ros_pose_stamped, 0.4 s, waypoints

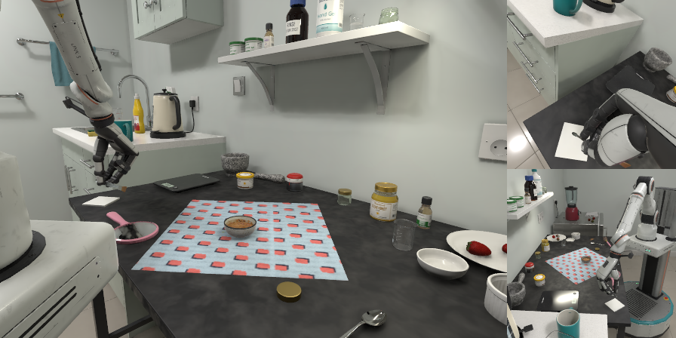R 702 224 79, -19 28 -94, 89 -36 -29, 0, tips 21 56 176, 34 74 178, 9 74 178, -14 61 79, -31 60 72. Camera -159 -312 320, 97 6 -22, 6 -100 0
pose: {position: {x: 0.7016, y: 0.2245, z: 0.0791}, orientation: {x: -0.823, y: -0.541, z: 0.004, w: 0.172}}
gripper: {position: 0.0000}
thumb: {thumb_x: 0.0214, thumb_y: 0.0562, thumb_z: 0.1764}
index: {index_x: 0.0340, index_y: 0.0739, index_z: 0.1779}
middle: {middle_x: 0.0088, middle_y: 0.0738, middle_z: 0.1776}
ring: {ring_x: -0.0145, ring_y: 0.0612, ring_z: 0.0791}
little: {little_x: -0.0313, little_y: 0.0597, little_z: 0.0720}

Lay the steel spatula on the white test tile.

pose: {position: {x: 0.7204, y: 0.2788, z: 0.0497}, orientation: {x: -0.814, y: -0.562, z: 0.003, w: 0.146}}
thumb: {thumb_x: 0.0226, thumb_y: 0.0674, thumb_z: 0.1721}
index: {index_x: 0.0320, index_y: 0.0678, index_z: 0.1758}
middle: {middle_x: 0.0079, middle_y: 0.0679, middle_z: 0.1753}
ring: {ring_x: -0.0148, ring_y: 0.0617, ring_z: 0.0787}
little: {little_x: -0.0306, little_y: 0.0597, little_z: 0.0719}
